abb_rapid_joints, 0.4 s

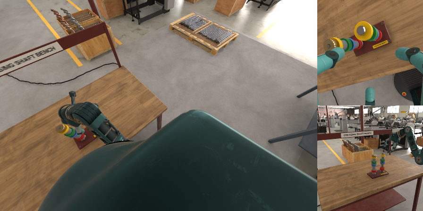R joints 6 15 134 25 -89 161, 511 24 311, 38 10 -92, -82 -41 -39, 94, tips 0 -55 153, 48 27 152, -48 27 153. Torso joints 775. Base. Camera 71 -51 852, 31 -38 -87, -78 -63 0
MoveAbsJ [5.5,15.0,134.2,24.7,-89.3,161.0], vmax, fine, tool0;
g_MoveTo 93.6;
Set_thumb [0.0,-55.4,152.7];
Set_index [47.6,27.5,152.3];
Set_middle [-47.6,27.5,152.7];
Set_torso [775.4];
Set_base [0.0,0.0,0.0];

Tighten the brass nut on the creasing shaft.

MoveAbsJ [5.2,14.8,134.2,24.5,-89.2,161.1], vmax, fine, tool0;
g_MoveTo 94.3;
Set_thumb [0.0,-55.2,152.7];
Set_index [47.8,27.9,152.3];
Set_middle [-47.8,28.0,152.7];
